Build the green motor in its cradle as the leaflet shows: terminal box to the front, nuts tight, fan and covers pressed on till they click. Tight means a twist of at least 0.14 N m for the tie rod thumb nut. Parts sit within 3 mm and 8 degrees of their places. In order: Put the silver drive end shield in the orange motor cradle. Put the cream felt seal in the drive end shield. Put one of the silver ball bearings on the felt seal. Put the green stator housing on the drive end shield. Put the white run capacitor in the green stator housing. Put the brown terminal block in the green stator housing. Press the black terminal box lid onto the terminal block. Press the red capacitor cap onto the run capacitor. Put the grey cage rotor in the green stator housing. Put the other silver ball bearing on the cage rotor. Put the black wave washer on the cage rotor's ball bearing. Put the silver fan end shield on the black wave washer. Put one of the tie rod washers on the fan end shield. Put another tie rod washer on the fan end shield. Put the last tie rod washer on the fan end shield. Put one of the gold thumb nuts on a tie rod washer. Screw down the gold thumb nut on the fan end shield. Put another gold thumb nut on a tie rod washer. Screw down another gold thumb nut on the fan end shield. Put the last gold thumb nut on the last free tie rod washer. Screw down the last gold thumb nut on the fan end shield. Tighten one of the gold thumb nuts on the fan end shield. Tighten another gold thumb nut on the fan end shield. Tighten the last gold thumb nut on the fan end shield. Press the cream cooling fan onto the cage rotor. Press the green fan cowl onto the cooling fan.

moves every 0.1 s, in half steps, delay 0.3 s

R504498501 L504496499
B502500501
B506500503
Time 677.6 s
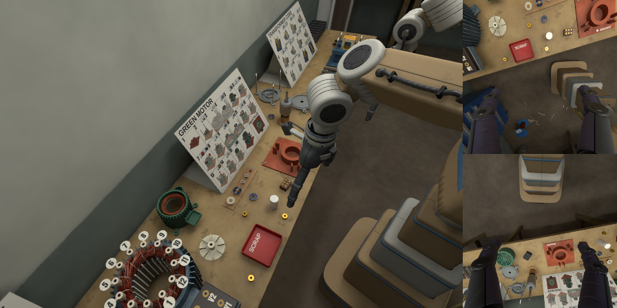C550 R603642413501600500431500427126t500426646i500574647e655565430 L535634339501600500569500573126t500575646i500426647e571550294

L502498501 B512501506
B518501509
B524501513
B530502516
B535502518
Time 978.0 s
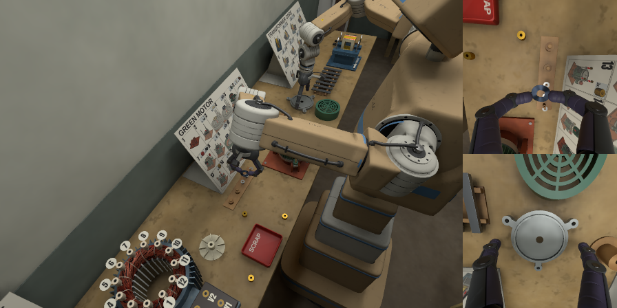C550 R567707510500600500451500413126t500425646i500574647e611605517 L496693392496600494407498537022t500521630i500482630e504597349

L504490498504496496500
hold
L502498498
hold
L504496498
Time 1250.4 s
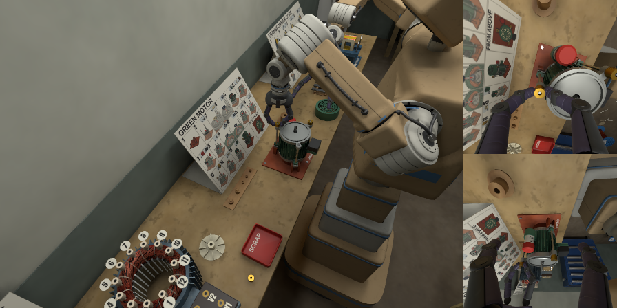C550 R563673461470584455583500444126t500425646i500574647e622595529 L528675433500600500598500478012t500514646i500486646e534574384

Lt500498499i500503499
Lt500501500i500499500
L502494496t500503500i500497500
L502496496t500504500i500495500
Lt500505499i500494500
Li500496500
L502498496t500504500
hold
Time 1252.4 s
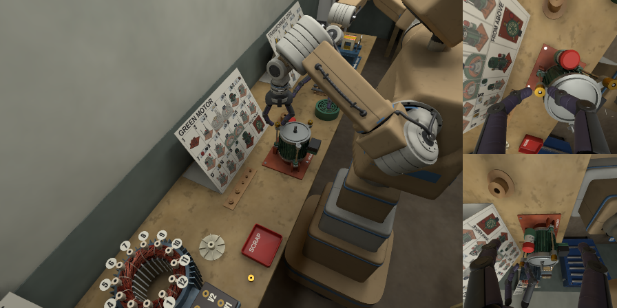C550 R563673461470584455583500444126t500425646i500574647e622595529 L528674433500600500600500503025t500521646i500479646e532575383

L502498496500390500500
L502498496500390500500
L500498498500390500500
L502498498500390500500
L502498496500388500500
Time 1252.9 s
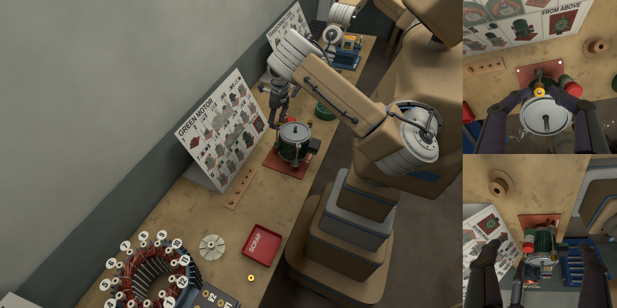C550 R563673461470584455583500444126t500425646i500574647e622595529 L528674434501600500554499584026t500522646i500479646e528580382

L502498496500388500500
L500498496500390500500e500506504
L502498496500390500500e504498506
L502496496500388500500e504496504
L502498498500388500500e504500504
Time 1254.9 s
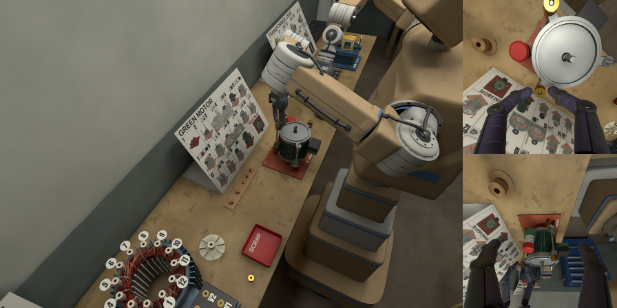C550 R563673461470584455583500444126t500425646i500574647e622595529 L528674433499600499532500405026t500522646i500480646e525586382

hold
hold
hold
hold
hold
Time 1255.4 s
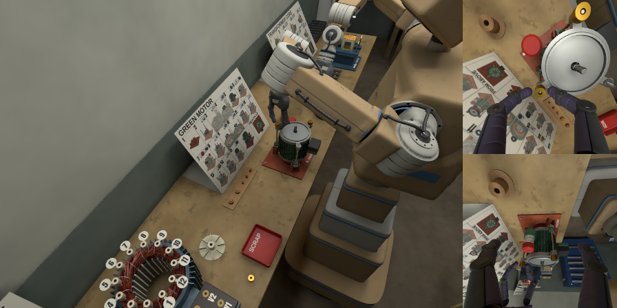C550 R563673461470584455583499444126t500425646i500574647e622595529 L528675433499600500547500411025t500521646i500480646e525586382

Lt500496500i500504500
hold
Lt500496500i500504500
Lt500496500i500504500
Lt500496500i500504500
Lt500501500i500504500
Lt500499499i500502499
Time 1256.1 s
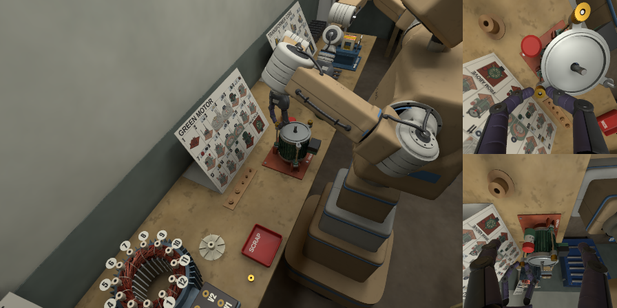C550 R563673461470584455583500444126t500425646i500574647e622595529 L528675433499600500546500411016t500516646i500484646e525586382

Lt500495498i500507497
Lt500491497i500511496
Lt500491497i500511496
Li500511496
hold
Lt500492497
L500498498500506500500
L502498498500518500500
L502498496500536500500
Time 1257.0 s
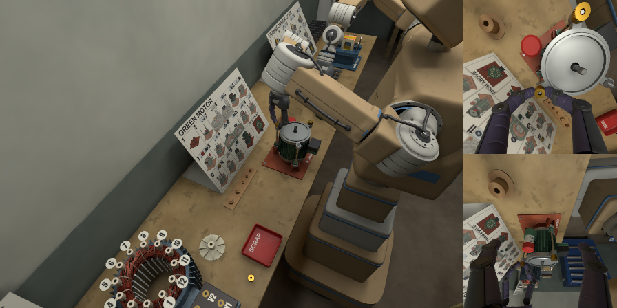C550 R563673461470584455583500444126t500425646i500574647e622595529 L528675433499600500546500411012t500515646i500486646e525586382

L500498496500558500500
L500498496500576500500
L502498496500582500500
L500498496500586500500e510482504
L500498498500584500500e512480504
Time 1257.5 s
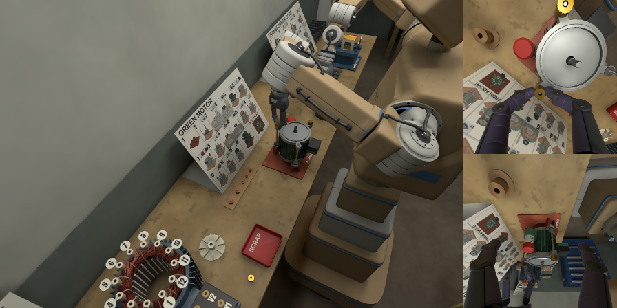C550 R563673461470584455583499444126t500425646i500574647e622595529 L528675433499600500516500401012t500515646i500486646e526585382

L500498498500582500500e512484504
L502498498500584500500e512486504
L500498498500586500500e512486504
L500496498502584500500e512486504
L502496498502586500500e514486504
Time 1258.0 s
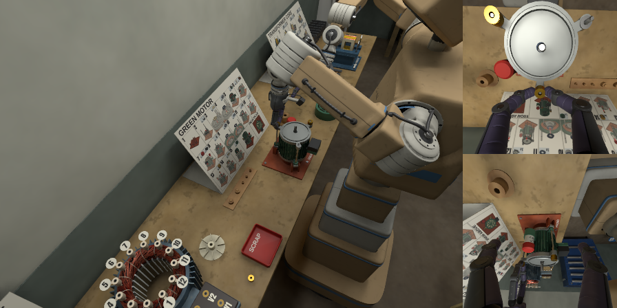C550 R563673461470584455583500444126t500425646i500574647e622595529 L528675433499600500444500417012t500515646i500486646e529580383

L502496498500584500500e510490504
L500496498500582500500e504498504
L500498498500584500500e502500502
L502498498502584502500e500502502
L502498498500586502500e500502502
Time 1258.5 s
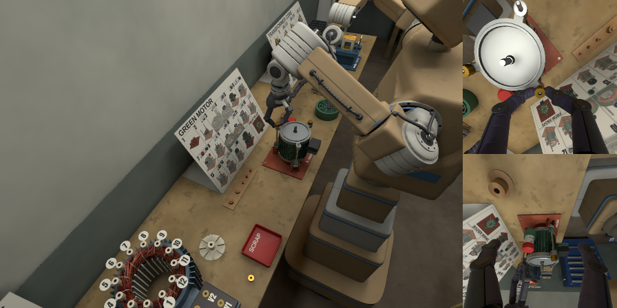C550 R563673461470584455583500444126t500425646i500574647e622595529 L528675433500600500402500479012t500515646i500486646e531577383

L502498498500586500500e500504502
L502498498500584500500e502502502
L502496498500584500500e500502502
L502496498500582500500e500502502
L502498498500584500500e500502502
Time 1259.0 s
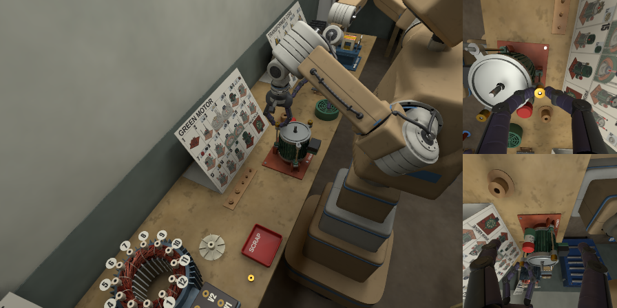C550 R563673461470584455583500444126t500425646i500574647e622595529 L528675433500600501411500546012t500515646i500486646e531577383

L502498498502584500500e502500502
L502496498502584500500e500502502
L502496498500586500500e500502502
L502498498500584502500e500504504
L502498498500584502500e498506502
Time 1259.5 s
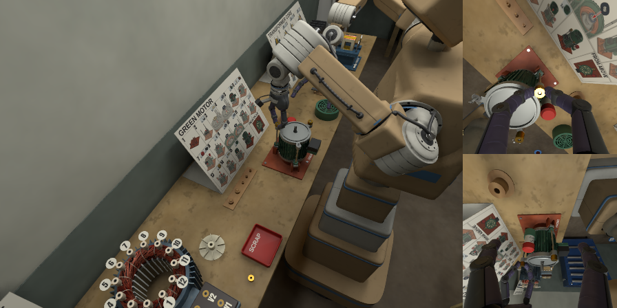C550 R563673461470584455583499444126t500425646i500574647e622595529 L528675434501600501474500597012t500515645i500486646e531576383

L502496498500586500500e498504500
L502496496500586500500i500513495e498504500
L502496496500584500500
L502496498500584500500e500502500
L502496498500584500500e498502502
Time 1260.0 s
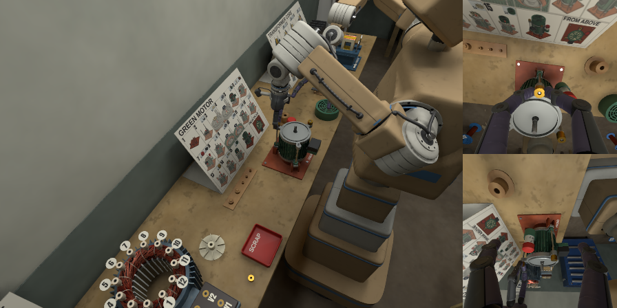C550 R563673461470584455583499444126t500425646i500574647e622595529 L528675434500600500548500588012t500514645i500485646e531577383

L502496496502584500500e496504500
L502496496500586500500
L500496496500584500500
L500496496500578500500
L500496496500558500500
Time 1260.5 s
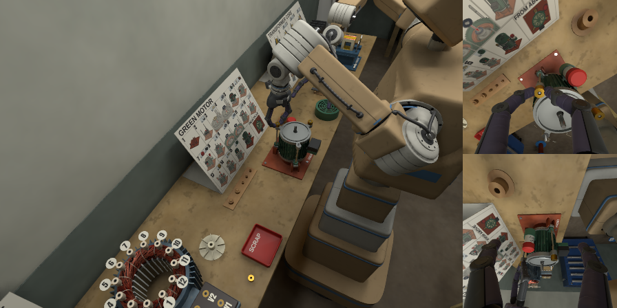C550 R563673461470584455583499444126t500425646i500574647e622595529 L528675434500600500595500531012t500514645i500485646e532576383

L502496496500538500500
hold
hold
hold
L500496496500500500500
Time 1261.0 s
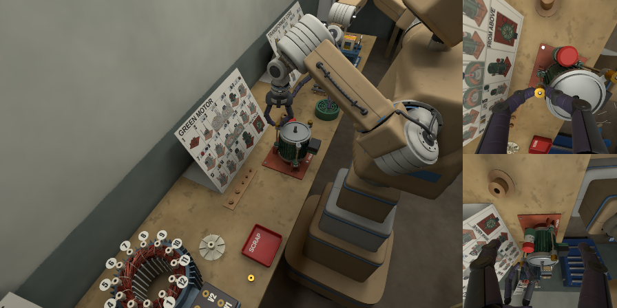C550 R563673461470584455583500444126t500425646i500574647e622595529 L528675433500600500598500479012t500514646i500486646e534574384

Lt500494498i500510496
Lt500497499i500504498
Lt500501500i500499500
Lt500503500i500497500
Lt500504500i500496500
Lt500507500i500493500
L502496496
hold
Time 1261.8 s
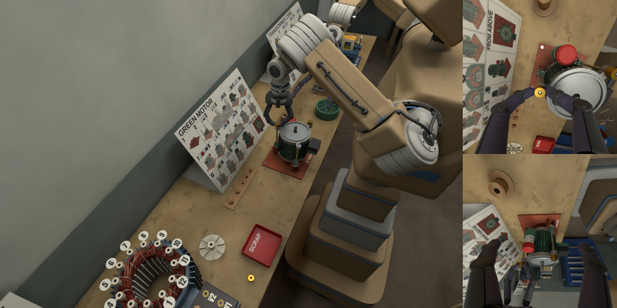C550 R563673461470584455583500444126t500425646i500574647e622595529 L528675433500600499598500479016t500517646i500484646e534574384

L502498496t500504501
Lt500504501
hold
hold
hold
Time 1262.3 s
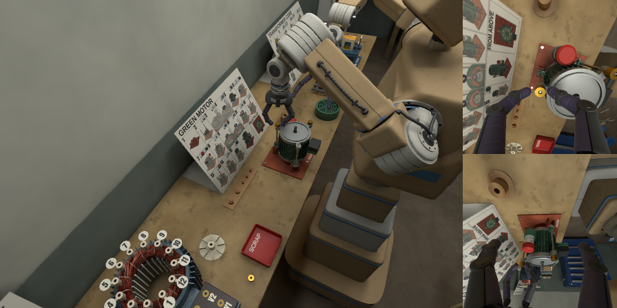C550 R563673461470584455583500444126t500425646i500574647e622595529 L528674434500600500598500479027t500521645i500477646e534573384

hold
hold
hold
hold
hold
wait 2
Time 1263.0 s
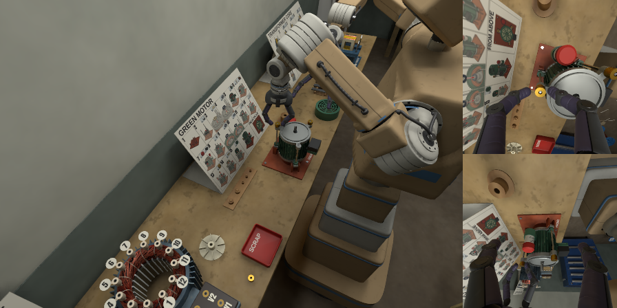C550 R563673461470584455583499444126t500425646i500574647e622595529 L528674434500600499598500479027t500521645i500477646e534573384

hold
hold
hold
hold
hold
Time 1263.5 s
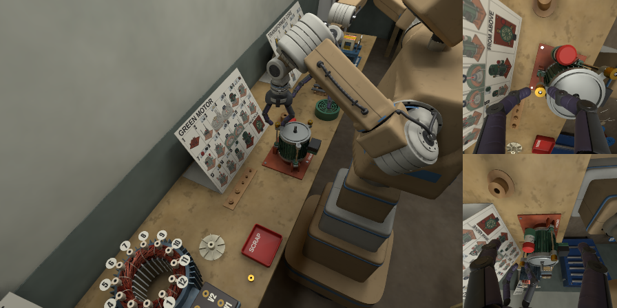C550 R563673461470584455583500444126t500425646i500574647e622595529 L528674434500600499598500479027t500521645i500477646e534573384

hold
hold
hold
hold
hold
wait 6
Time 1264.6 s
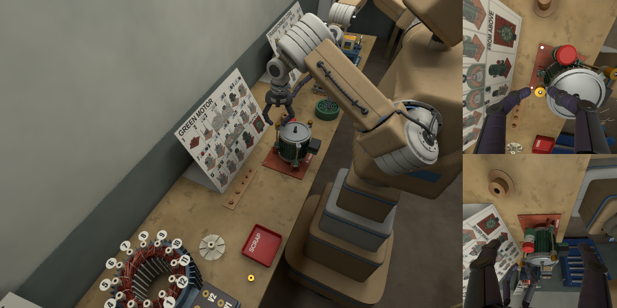C550 R563673461470584455583500444126t500425646i500574647e622595529 L528674434500600499598500479027t500521645i500477646e534573384

hold
hold
hold
hold
hold
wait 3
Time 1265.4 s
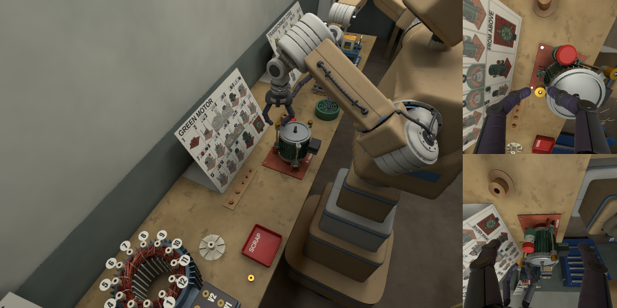C550 R563673461470584455583499444126t500425646i500574647e622595529 L528674433500600499598500479027t500521645i500477646e534573384

hold
hold
hold
hold
hold
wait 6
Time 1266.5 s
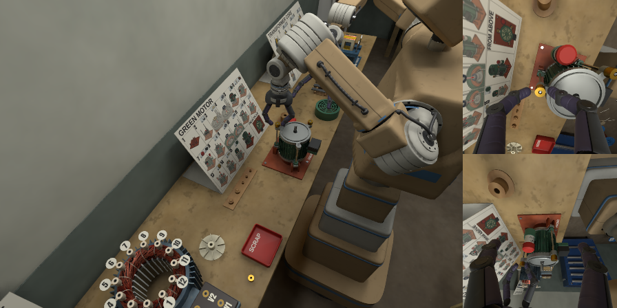C550 R563673461470584455583500444126t500425646i500574647e622595529 L528674434500600499598500479027t500521645i500477646e534573384

hold
hold
hold
hold
hold
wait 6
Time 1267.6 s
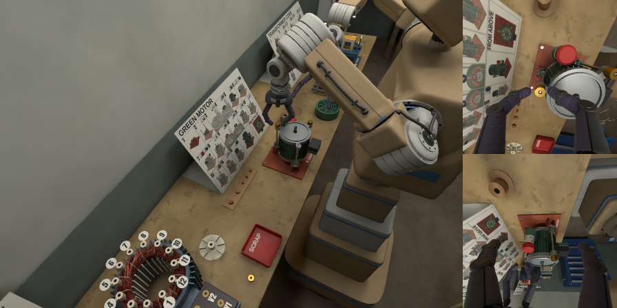C550 R563673461470584455583500444126t500425646i500574647e622595529 L528674433500600499598500479027t500521645i500477646e534573384

hold
hold
hold
hold
hold
hold
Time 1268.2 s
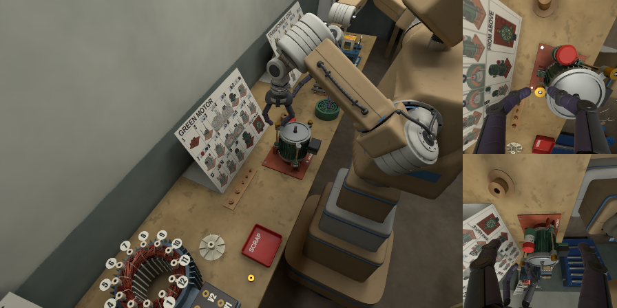C550 R563673461470584455583500444126t500425646i500574647e622595529 L528674434500600499598500479027t500521645i500477646e534573384

hold
hold
hold
hold
hold
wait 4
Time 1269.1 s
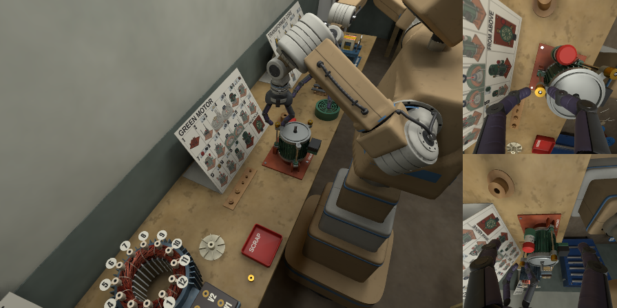C550 R563673461470584455583500444126t500425646i500574647e622595529 L528674434500600499598500479027t500521645i500477646e534573384

hold
hold
hold
hold
L502488496
L502474496
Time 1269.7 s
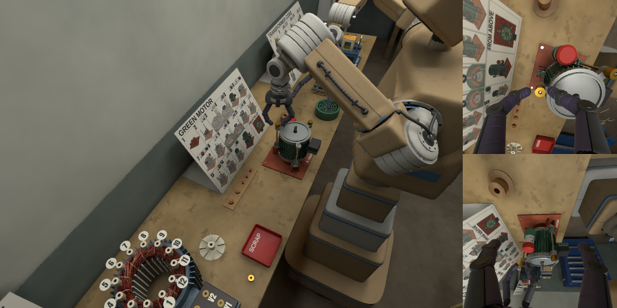C550 R563673461470584455583500444126t500425646i500574647e622595529 L528674433500600499598500479027t500521645i500477646e534573384

L502458496
L502448492500498500500
L498454486500488500500
L494468476500476500500
L488480466500468500500
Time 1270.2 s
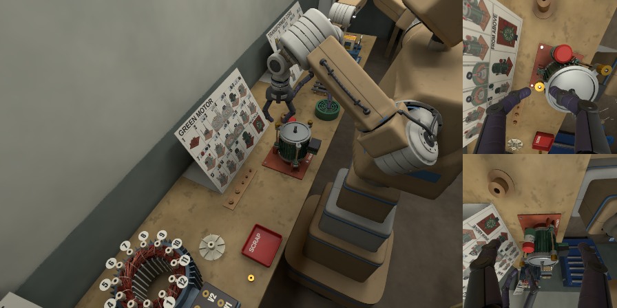C550 R563673461470584455583500444126t500425646i500574647e622595529 L528669433500600500598500479030t500524646i500477646e535571382

L485490462500464500500
L485494460500462500500
L485496458500460500500
L485494456500460500500
L485492456500460500500
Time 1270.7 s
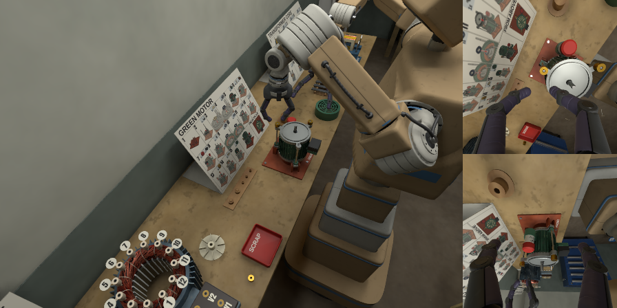C550 R563673461470584455583499444126t500425646i500574647e622595529 L525663426500600500600500503030t500524646i500477646e533566375

L485492456500462500500
L487494456500462500500
L487494456500462498500
L485494458500460500500
L485494460498462500500
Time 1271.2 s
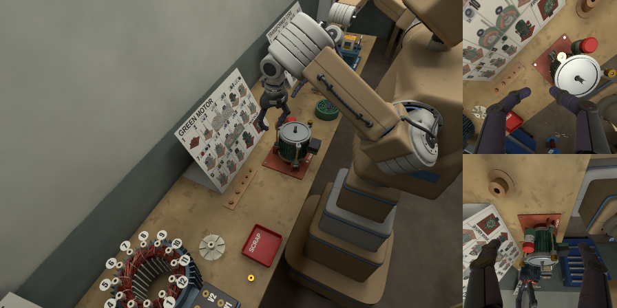C550 R563673461470584455583500444126t500425646i500574647e622595529 L521662415500600500591500541030t500524646i500477646e526565363

L485494458498462500500
L485496458500462500500
L487500456500462500500
L489504454500460500500
L489508454500462500500
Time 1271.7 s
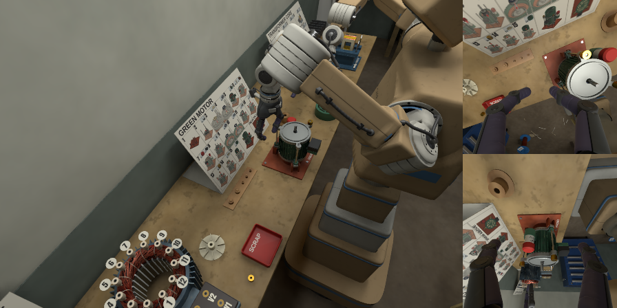C550 R563673461470584455583499444126t500425646i500574647e622595529 L517661405500600500572500570030t500524646i500477646e523565354

L491510450500460500500
L495512450500462500500
L497510450498462500500
L495510450498462500500e483526458
L493510452500460500500e483528454
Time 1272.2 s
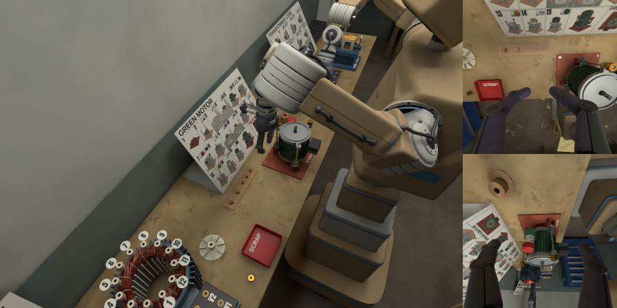C550 R563673461470584455583499444126t500425646i500574647e622595529 L514663394500600501546499589030t500524646i500477646e520567345

L493510450500462500500
L493508450500462500500
L495508450500460500500
L495510450500460500500
L495512450498462500500
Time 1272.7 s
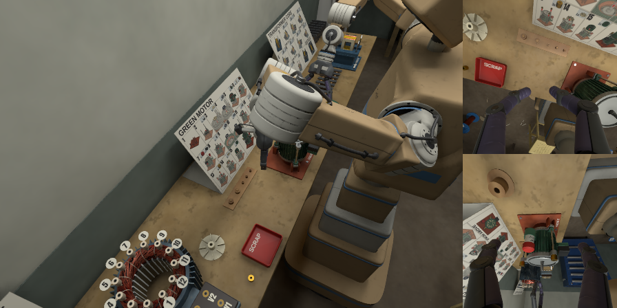C550 R563673461470584455583500444126t500425646i500574647e622595529 L512666382500600501513499599030t500524646i500477646e517572333

L495514450498462500500
L493512452500462500500
L493510452500460500500
L491508452500462500500
L493510452500462500500
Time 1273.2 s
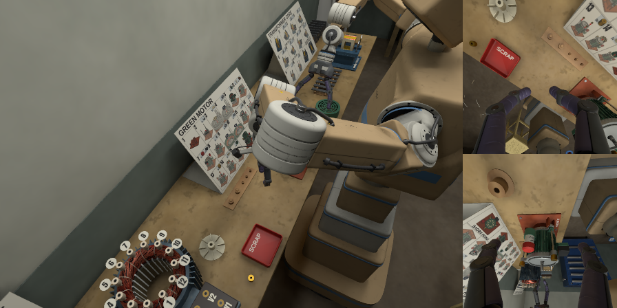C550 R563673461470584455583499444126t500425646i500574647e622595529 L510670369500600501478499598030t500524646i500477646e516576321

L493514454498462500500
L493516454498462500500e508516470
L491518452500462500500e510518466
L489518454500462500500e510522466
L489520454498460500500
